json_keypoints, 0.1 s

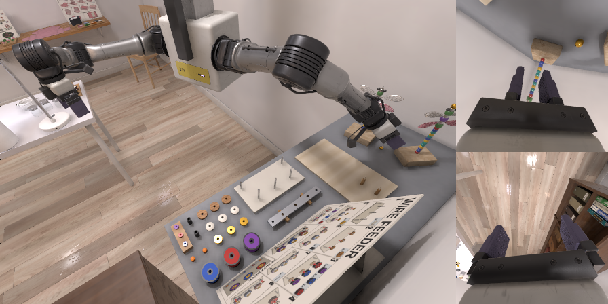R 559 -81 1087, 0 0 -100, 0 100 0, 94. L -29 816 905, -22 72 -66, -88 -44 -19, 30. Base. Camera 693 727 1450, -50 -48 -72, -61 79 -10
{"right": {"points": [559.4, -81.3, 1207.3, 559.4, -138.4, 1087.3, 559.4, -24.4, 1087.3]}, "left": {"points": [-2.6, 729.2, 983.6, -50.7, 805.0, 900.2, -7.0, 826.8, 909.6]}, "base": [0.0, 0.0, 0.000]}

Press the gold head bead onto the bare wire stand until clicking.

{"right": {"points": [559.3, -81.3, 1207.1, 559.2, -138.3, 1087.1, 559.2, -24.3, 1087.1]}, "left": {"points": [-1.5, 741.0, 973.8, -59.3, 807.0, 888.2, -19.4, 835.2, 897.5]}, "base": [-0.1, 0.0, 0.000]}
